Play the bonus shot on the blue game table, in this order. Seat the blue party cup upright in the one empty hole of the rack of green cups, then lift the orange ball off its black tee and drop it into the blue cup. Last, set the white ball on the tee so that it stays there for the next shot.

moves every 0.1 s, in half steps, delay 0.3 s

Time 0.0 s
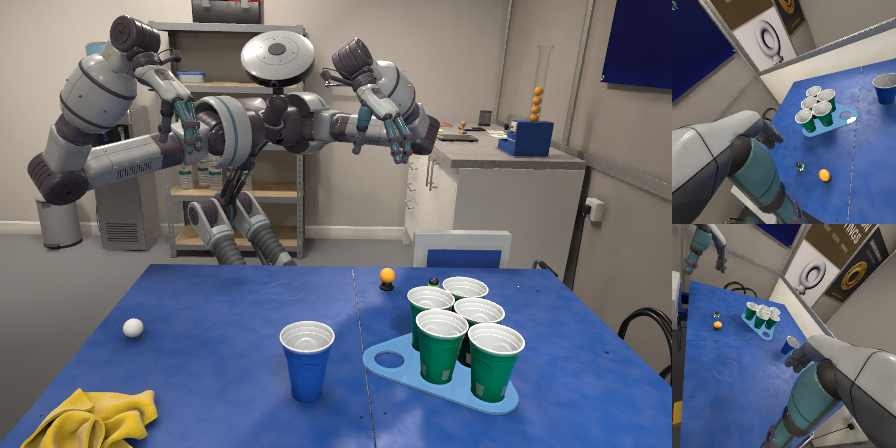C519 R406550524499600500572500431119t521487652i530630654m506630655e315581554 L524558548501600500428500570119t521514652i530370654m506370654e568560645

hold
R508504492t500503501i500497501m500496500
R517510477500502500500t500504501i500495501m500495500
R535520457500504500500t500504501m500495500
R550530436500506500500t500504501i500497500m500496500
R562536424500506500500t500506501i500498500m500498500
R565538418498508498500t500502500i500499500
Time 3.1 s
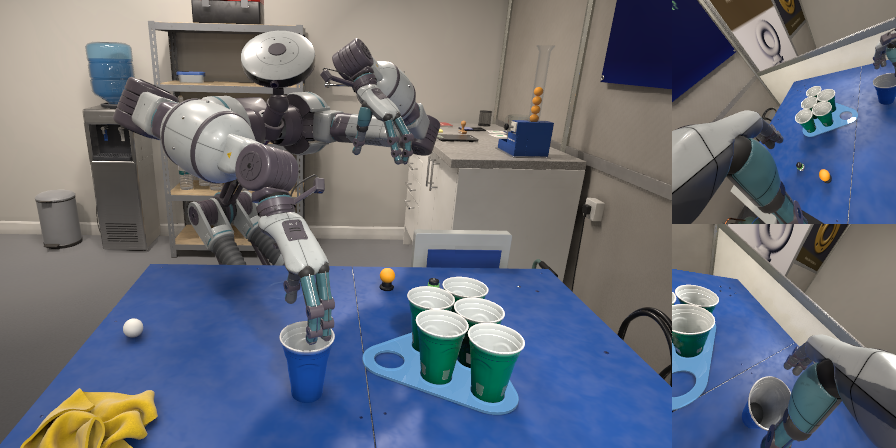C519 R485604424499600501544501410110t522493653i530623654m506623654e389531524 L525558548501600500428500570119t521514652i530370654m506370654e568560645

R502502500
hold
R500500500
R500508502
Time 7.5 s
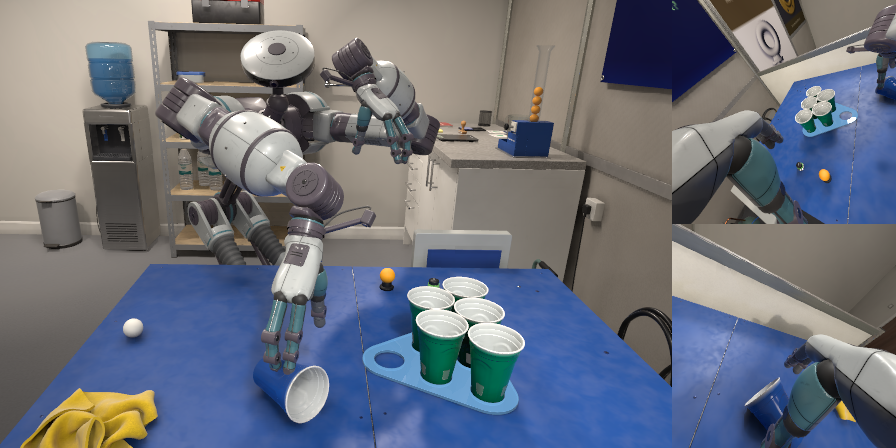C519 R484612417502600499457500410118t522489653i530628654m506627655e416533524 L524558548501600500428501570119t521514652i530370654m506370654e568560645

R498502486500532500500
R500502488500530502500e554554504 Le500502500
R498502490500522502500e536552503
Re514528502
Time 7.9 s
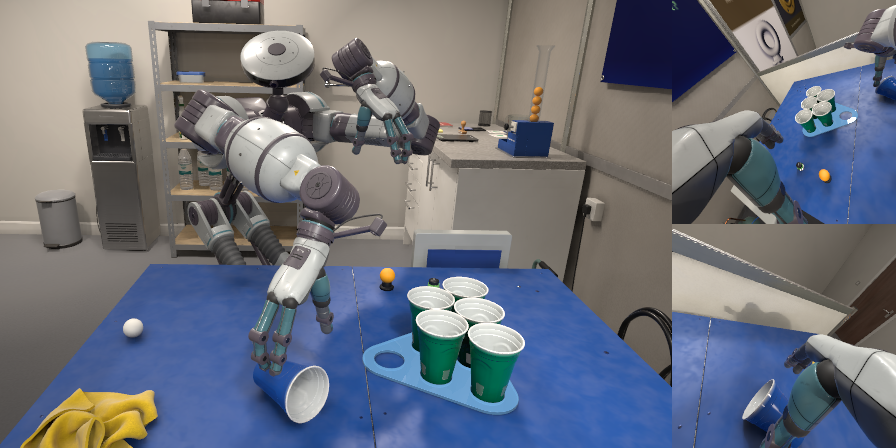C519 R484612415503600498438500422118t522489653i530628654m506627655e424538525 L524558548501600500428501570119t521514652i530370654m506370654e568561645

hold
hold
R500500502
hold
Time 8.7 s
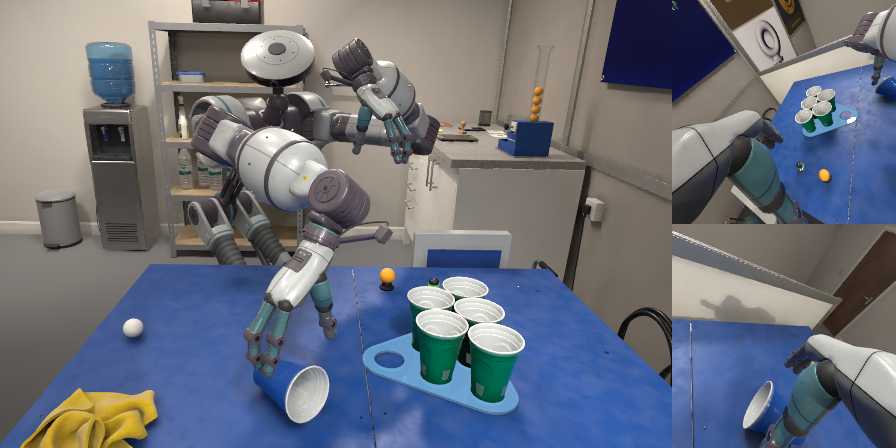C519 R483612413502600498429500430118t522489653i530628654m506627655e432547525 L525558548501600500428500570119t521514652i530370654m506370654e568561645

R500552500
R500566498
R500566500
R500554500
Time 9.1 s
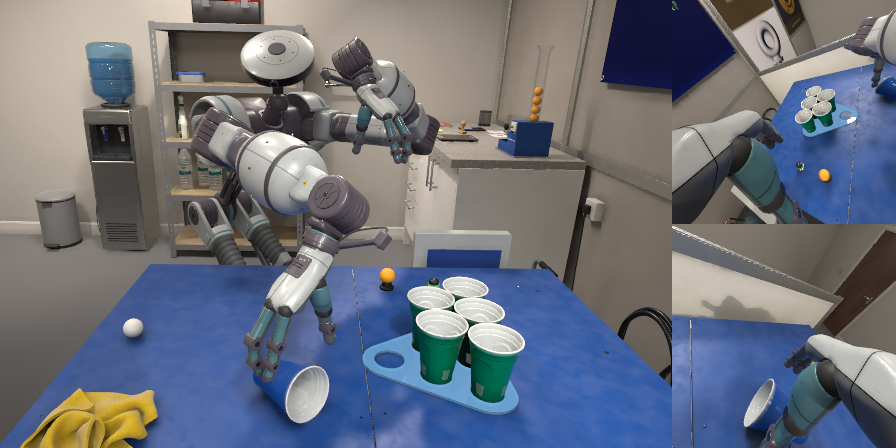C519 R483616414502600498429500430118t522489653i530628654m506627655e431548525 L524558548501600500428501570119t521514652i530370654m506370654e568561645

R500540500
R502530500e500524500
R500518500
hold
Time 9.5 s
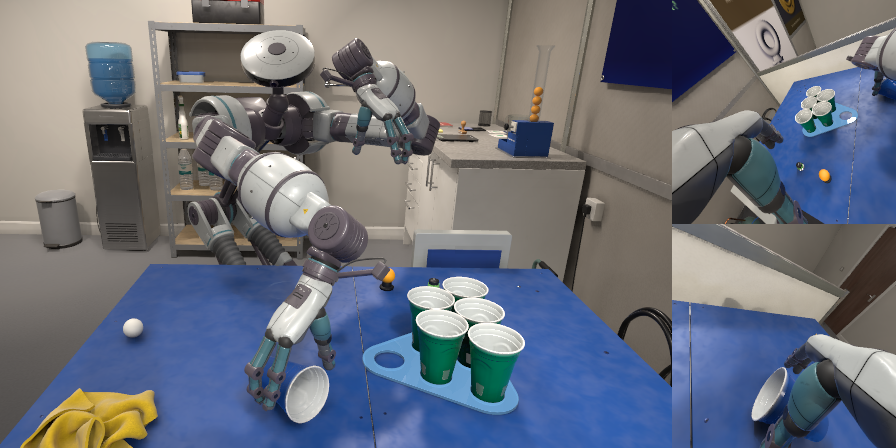C519 R483630413502600498429500430118t522489653i530628654m506627655e433555525 L524558548501600500428500570119t521514652i530370654m506370654e568561645

hold
hold
R500500500t500503501i500498501m500498500
R500504498t500507501i500494501m500495500
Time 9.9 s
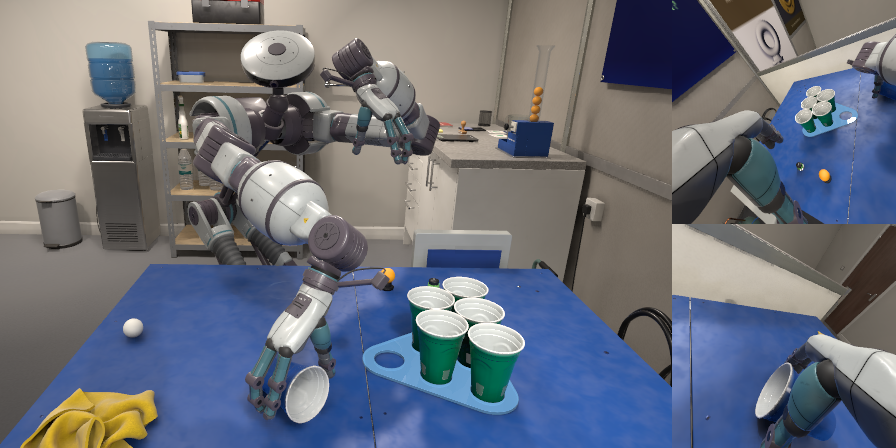C519 R483632413502600498429500430118t522489653i530628654m506627655e433557524 L524558548501600500428500570119t521514652i530370654m506370654e568561645

Rt500510500i500491500m500492500
Rt500511500i500492499m500490500
Rt500509499i500496498m500489500
Rt499510500i500496499m500489500
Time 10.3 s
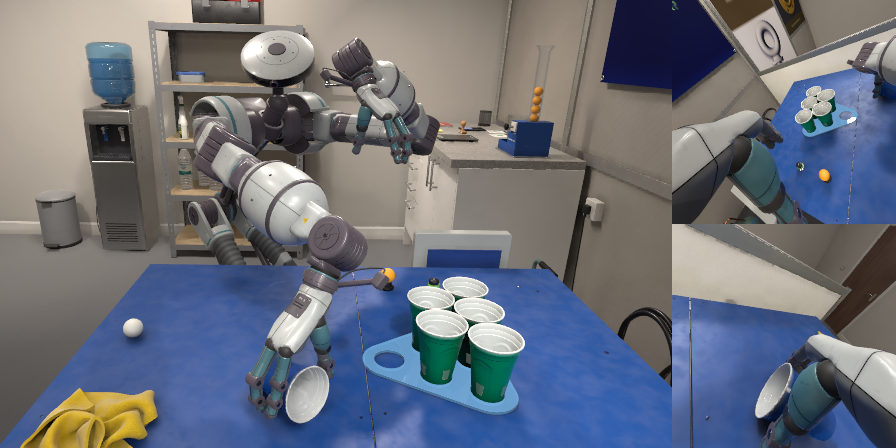C519 R483633413502600498429500430105t522496654i530620656m506622654e433558525 L524558548501600500428500570119t521514652i530370654m506370654e568561645

Rt500505500i500493500m500489500
Rt500505500i500490500m500495500
Rt500504500i500495500m500496500
R500498500i500495500
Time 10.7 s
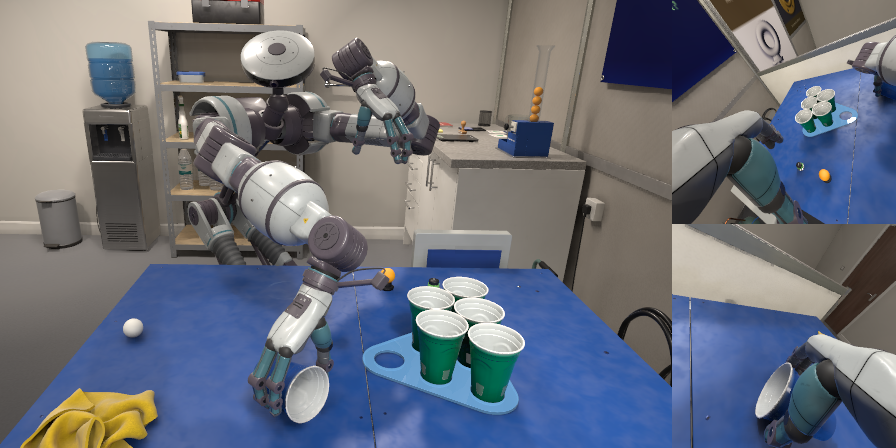C519 R483632413502600498429500430086t521506653i530614655m506610654e433558525 L524558548501600500428500570119t521514652i530370654m506370654e568561645

R500490500t500502500i500499500
R500478500t500505500i500496500m500498499
R500466500t501509500i500495500m500497499
R500458500m500498500
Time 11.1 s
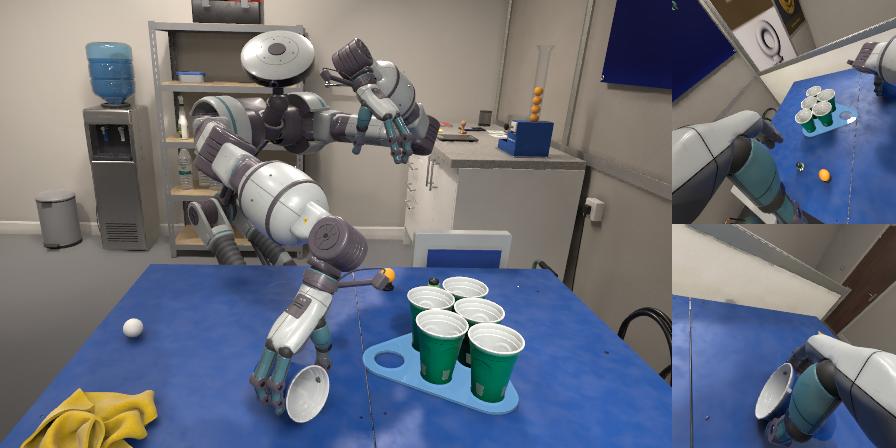C519 R483632413502600498429500430077t521509653i530608654m506605655e433557524 L524558548501600500428500570119t521514652i530370654m506370654e568561645

R500462500t501510500i500493500m500496500
R500474500t500509500
R500488500t500507500
R502496500t500506500i500495500
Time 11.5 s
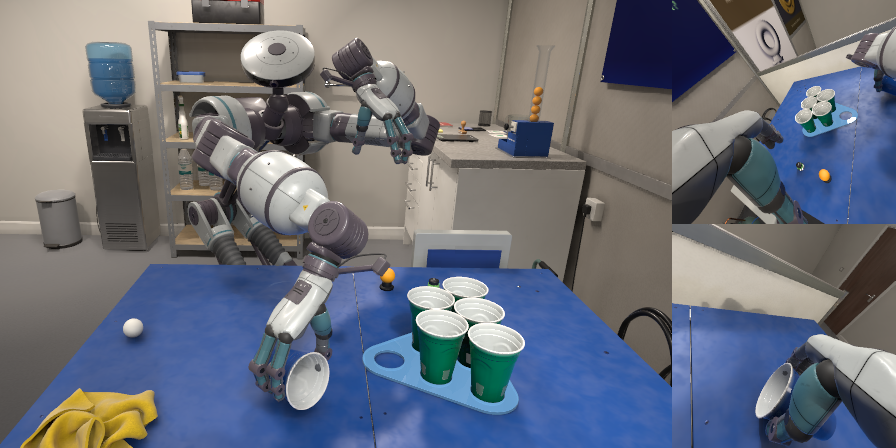C519 R483624413502600498429500430075t522511653i530607654m506604654e432553524 L524558548501600500428500570119t521514652i530370654m506370654e568561645

Rt500505500i500497500m500498500
Rt500503500i500498500m500499500
Rt500502500
Ri500499500
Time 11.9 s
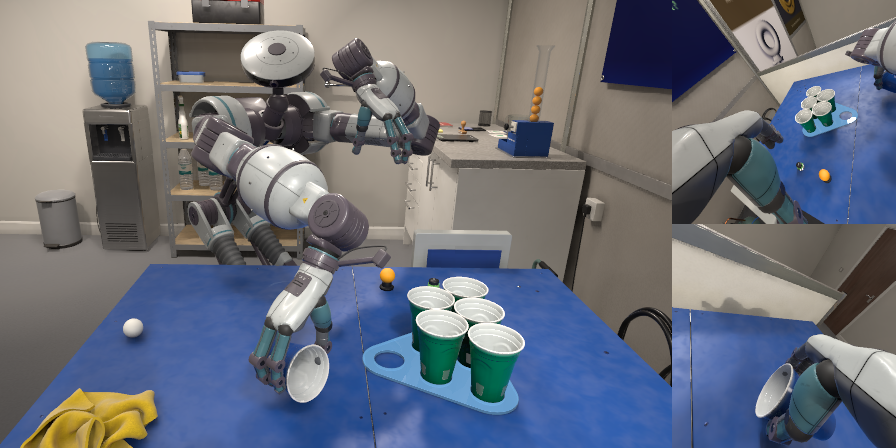C519 R484622413502600498429500430073t522511653i530606654m506603654e432553525 L524558548501600500428500570119t521514652i530370654m506370654e568561645

R500498502500498498500t500501500
R502488506502494494500
R504476510504486490500
R502472512507480482500t500503500
R502470512507476474500t500504500i500498500
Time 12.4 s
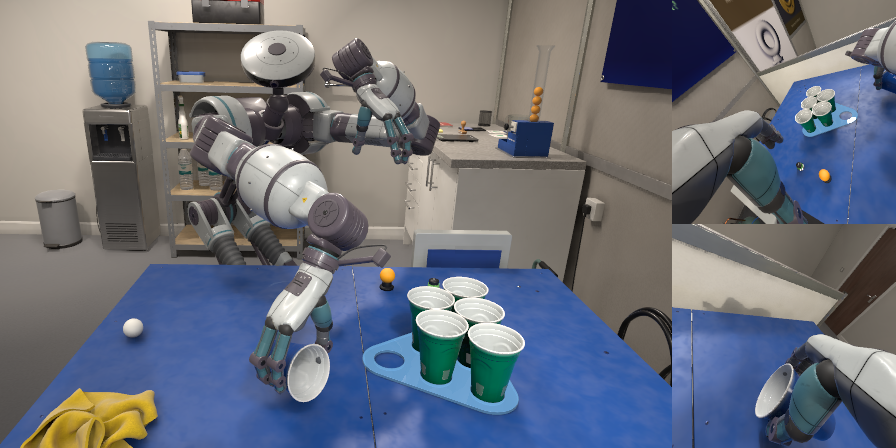C519 R484622414503600498429500429075t521510653i530606654m506603654e431552524 L525558548501600500428500570119t521514652i530370654m506370654e568561645

R500474510507476470500t501505500
R502476512507478468500
R502480512507480468500t501504500
R502480512505480466500t500503500
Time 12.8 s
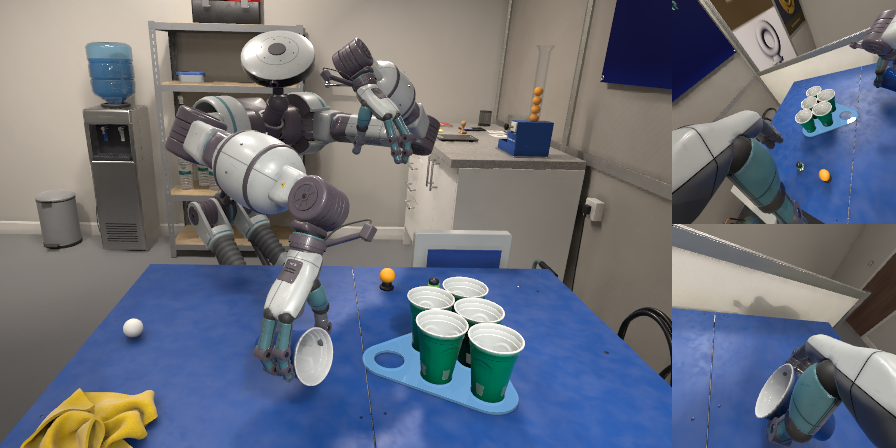C519 R485616416516599503442512420075t521510653i530606654m506603654e417546522 L525558548501600500428500570119t521514652i530370654m506370654e568561645

R502484514503480464500
R502486514501480464500
R505488516501482464500t500502500
R505488516499484464500
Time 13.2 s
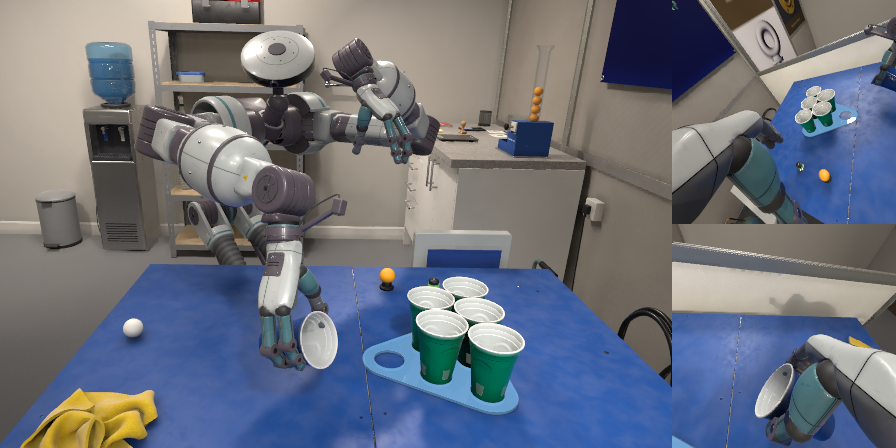C519 R487612419537592511459527413075t522510653i530606654m506603654e400545520 L524558548501600500428500570119t521514652i530370654m506370654e568561645

R507490518497484464500
R507492520497484462500
R507492522495486462500e436542506
R507496522493486462500
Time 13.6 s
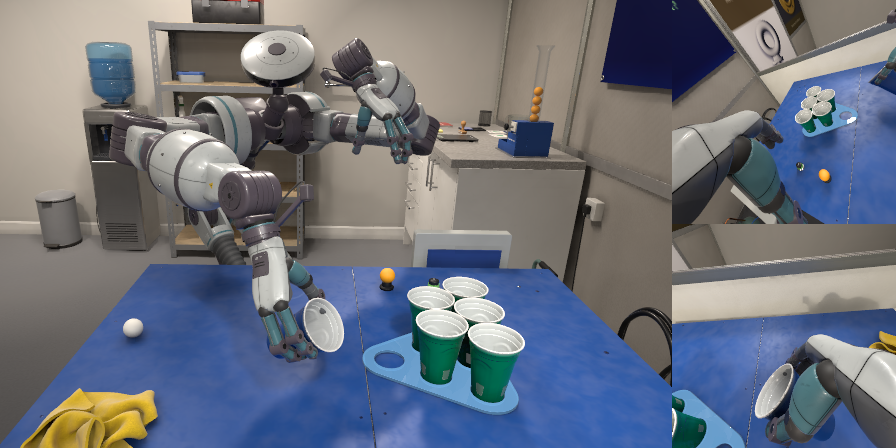C519 R490609424559579517481534408075t522509653i530606654m506603654e381550521 L524558548501600500428500570119t521514652i530370654m506370654e568561645

R511498526491488462500
R513502528489490462500
R515502532487492462500t500503500
R515506534485494462500e456524513
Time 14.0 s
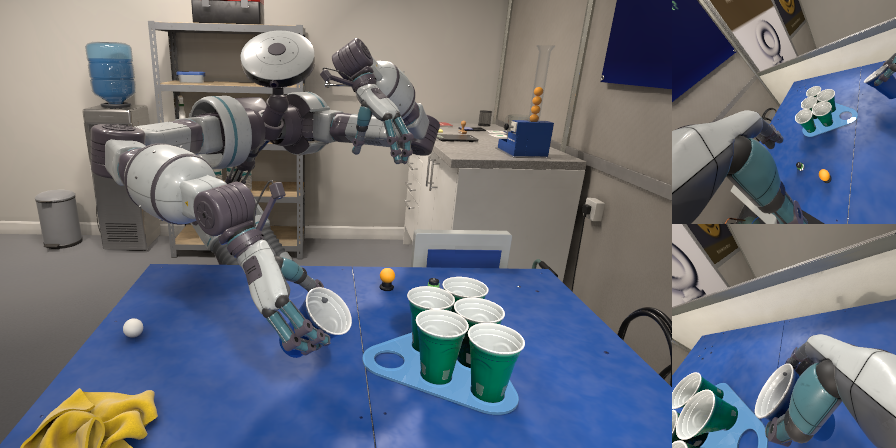C519 R493607429575562520500531405075t522509653i530606654m506603654e368558523 L524558548501600500428500570119t521514652i530370654m506370654e568561645

R517508535485498462500e468514509
R519512537485502462500e474514509
R527514543483506465500
R538514549483510467500
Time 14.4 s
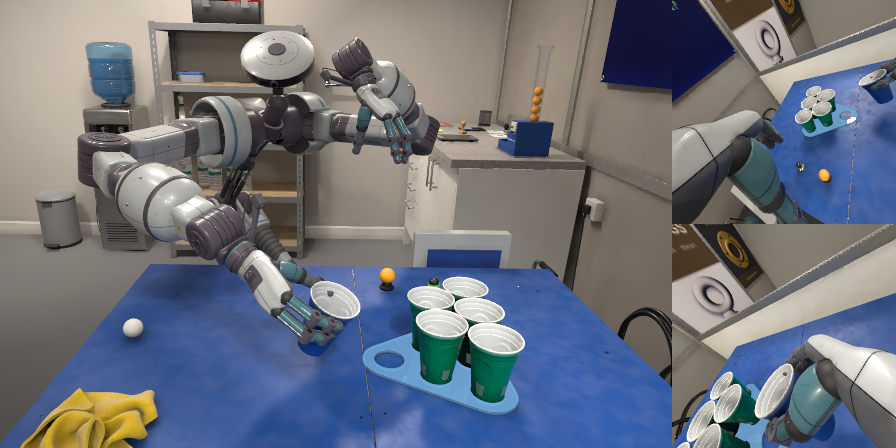C519 R496607435587546519510521403075t522509653i530606654m506603654e362562525 L524558548501600500428500570119t521514652i530370654m506370654e568561645

R556516550483514469500
R567522546483518473500
R573532528490514484500
R572534512
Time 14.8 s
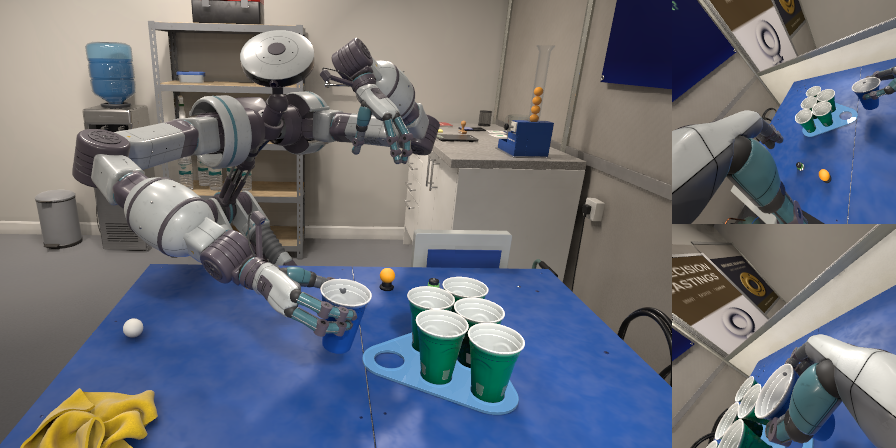C519 R504608444596525510509506401075t522509653i530606654m506603654e359561525 L524558548501600500428500570119t521514652i530370654m506370654e568561645

R562528502
R544524501 L500500500
R522512501
R506504502
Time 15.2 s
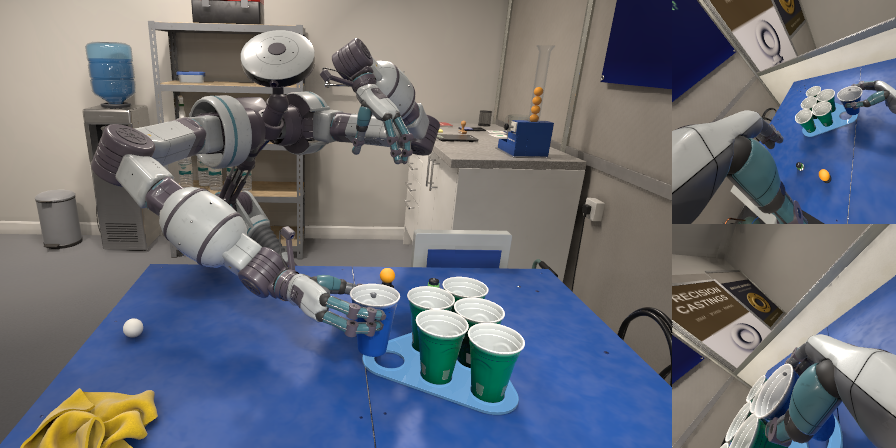C519 R520614449599516502502499400075t522509653i530606654m506603654e377559521 L524558548501600500428500570119t521514652i530370654m506370654e568561645

hold
hold
L500500500
R500500500
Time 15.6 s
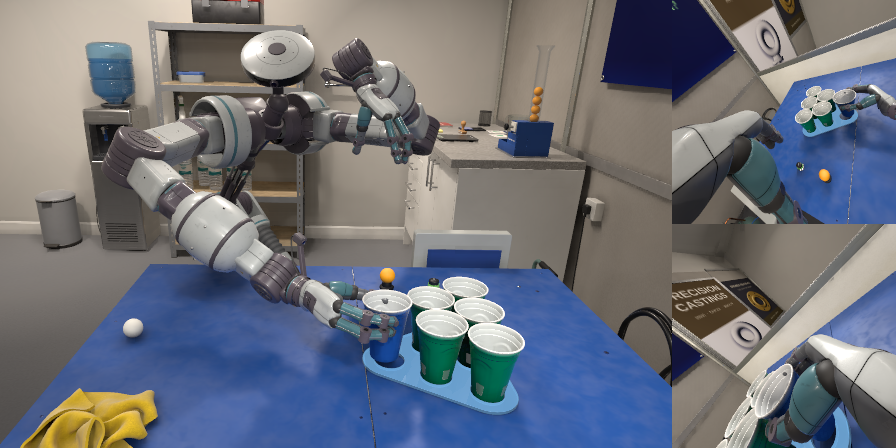C519 R523616449599516502502499400075t522509653i530606654m506603654e381560520 L524558548501600500428500570119t521514652i530370654m506370654e568561645

R502502500
R508504504502500500500
R514506506504500500500
R514508506504500500500
R510512504
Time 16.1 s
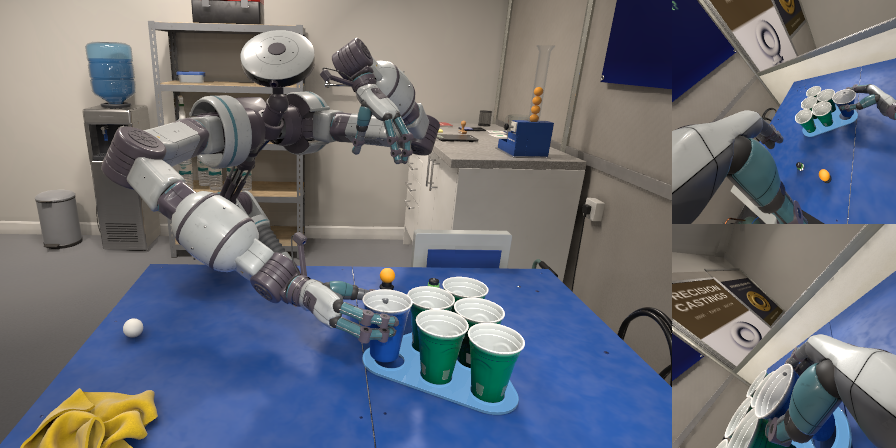C519 R523616449599516502502499400075t522509653i530606654m506603654e381559520 L524558548501600500428500570119t521514652i530370654m506370654e568561645

R506514502502500500500
R502512500
R500512500
R500510500
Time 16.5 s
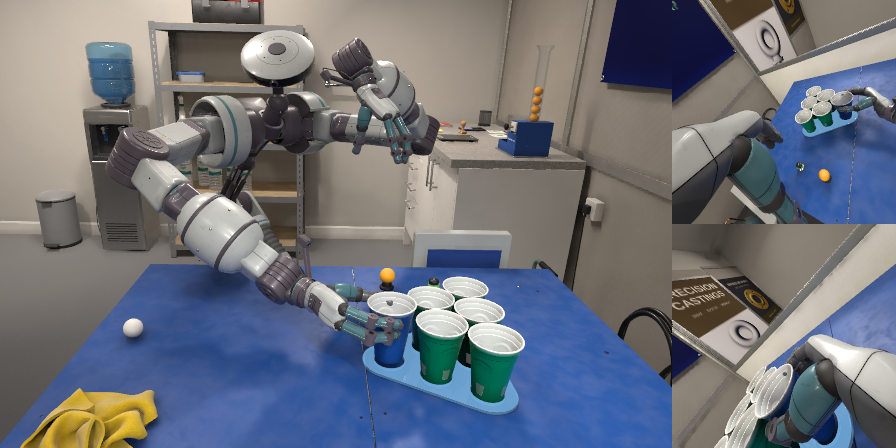C519 R526618450599516502502502400075t522509653i530606654m506603654e384560520 L524558548501600500428500570119t521514652i530370654m506370654e568561645

R500506500
hold
hold
Rt499502500i500499500m500499500
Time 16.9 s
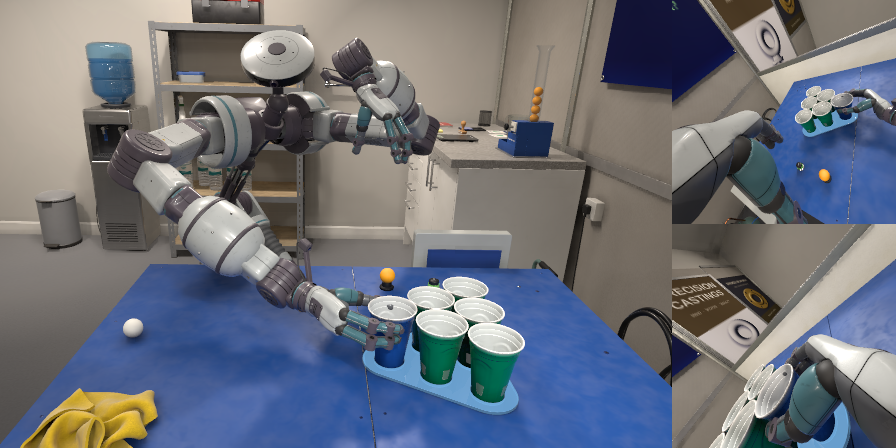C519 R526620450599516502502502400075t522509653i530606654m506603654e384561520 L524558548501600500428500570119t521514652i530370654m506370654e568561645

R500502500t500501500m500499500
Rt500499500i500501500m500501500
hold
Rt500499500i500501500m500502500
Rt500499500i500502500
Rt500497500i500503500m500503500
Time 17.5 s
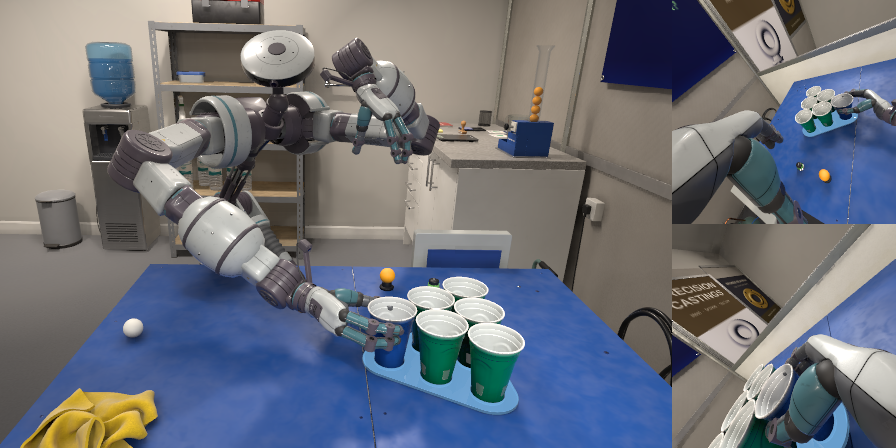C519 R526621450599516502502502400077t522508653i530607654m506604654e384561520 L524558548501600500428500570119t521514652i530370654m506370654e568561645

Rt500493500i500506500m500508500
Rt500491500i500509500m500511500
Rt500490500i500510500m500512500
Rt500491500i500509500m500510500
Rt500495500i500505500
hold
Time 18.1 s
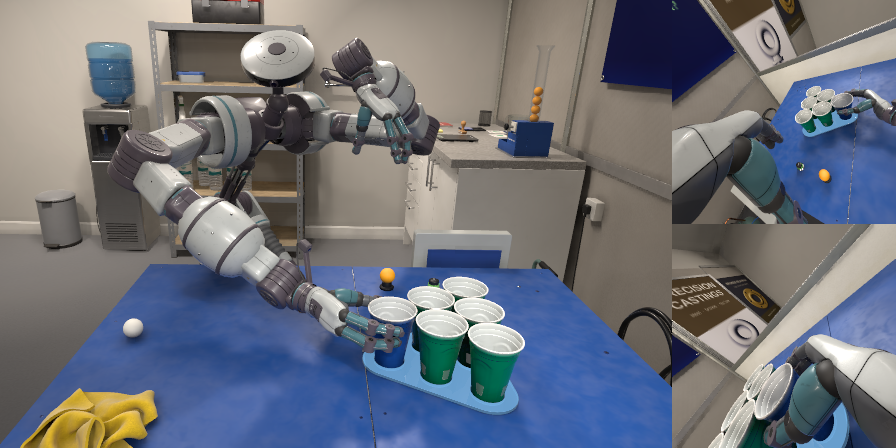C519 R526621450599516502502502400091t521502653i530614654m506612655e384561520 L524558548501600500428500570119t521514652i530370654m506370654e568561645

hold
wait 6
R482498499502502498500 L508500510e513486518
R460496499 L517500521500502500500e527468541
R434494498504500500500 L529498537500504500500e538456563
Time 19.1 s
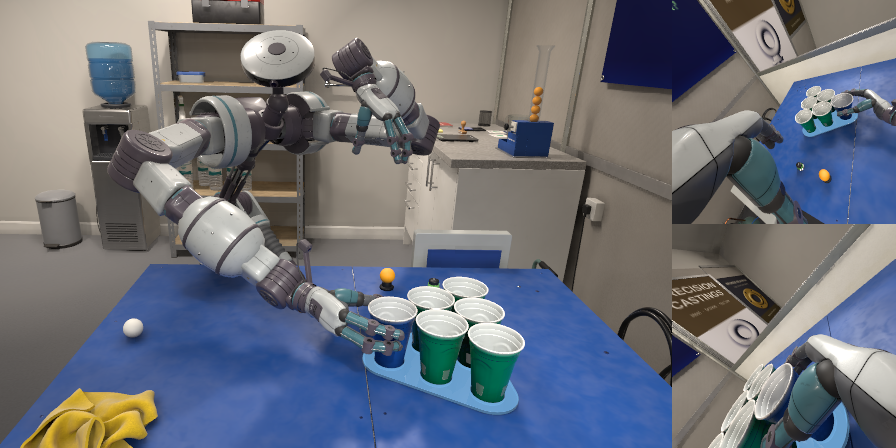C519 R526621450599516502502502400108t521493653i530622654m506622655e384561520 L524558548501600500428500570119t521514652i530370654m506370654e568561645

R416488499506496504500 L540496551500506500500e547446587
R400486501508492510500 L550496560500508502500e549440605
R398482509508486516500 L554498566500508502500e548434621
R417478533509478518500 L556498570500510502500e538450617
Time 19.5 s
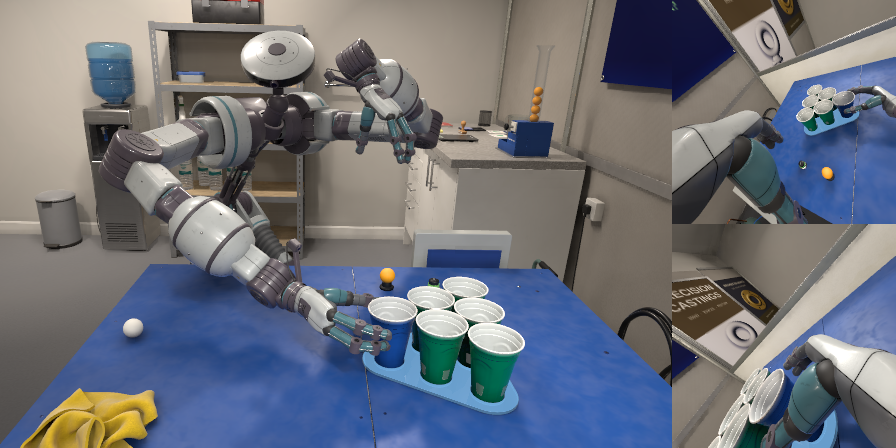C519 R516620450599515502501505400108t521494653i530622654m506622655e372561522 L529558553501600500430501571119t521514652i530370654m506370654e575552657

R446474558507472522500 L556496570498510502500e533484607
R478472569503472524500 L558498568498512502500
R504472572499472526500 L560504568500512502500
R520472571497472526500 L560502568502510502500
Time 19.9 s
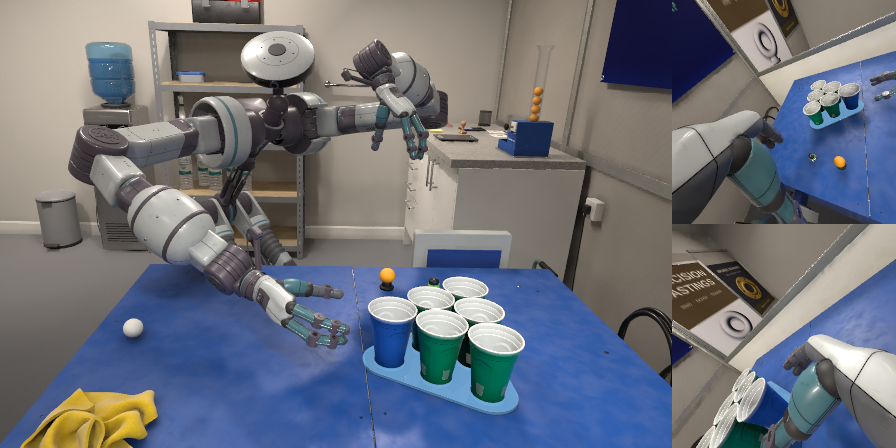C519 R498617453596524512509511401108t521494653i530622654m506622655e355560527 L539558566501600500434501575119t521514652i530370654m506370654e582543676

R524476571495472528500e498486502 L558500568502510500500e517516590
R522478569493474530500e504480500 L556498568500512500500e513516592
R522476565491478530500e512474496 L556500568500512500500e509518590
R526480563489480530500 L556502568502510502500e505518584
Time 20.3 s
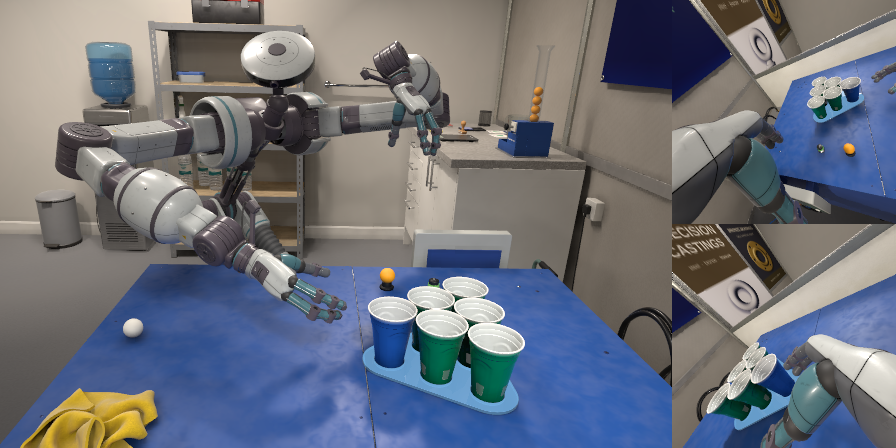C519 R496613468587540529526514404108t521494653i530622654m506622655e347558531 L551558580500600500440501580119t521514652i530370654m506370654e588547695

R530482561489480530500 L556500566500508502500e501516582
R530486557487482530500 L552502562500508502500e498518578
R530490555485482530500 L546500555500506500500e496512566
R534490553483484531500 L533498541502504500500
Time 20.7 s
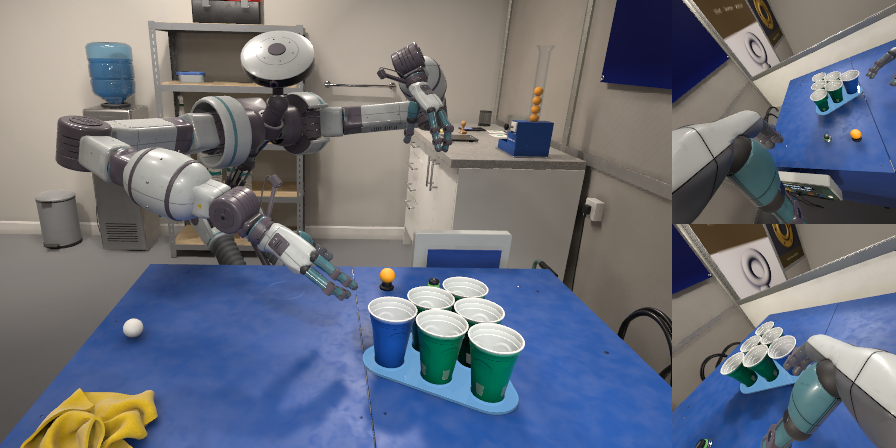C519 R501609484568562539539515409108t521494653i530622654m506622655e350551530 L565558596500600500448500585119t521514652i530370654m506370654e590551719

R538494555481484531500 L521500527
R542496553479486531500 L512500514
R542500553479488529500 L504500504500500500500
R546500555477488529500e572452492
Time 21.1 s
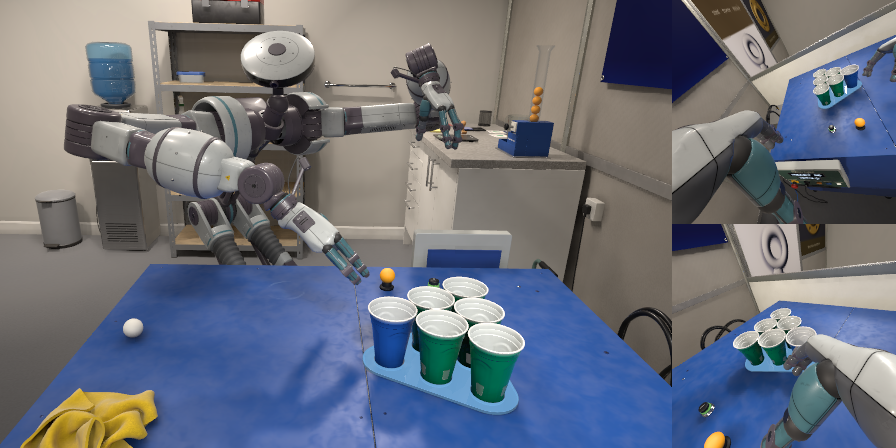C519 R506607495548579538546514412108t521494653i530622654m506622655e359542527 L573558607500600500452500588119t521514652i530370654m506370654e590553730

R546502555477488527500e582454493
R550502558475490527500e588450497
R552504562473490525500
R554510570473490525500
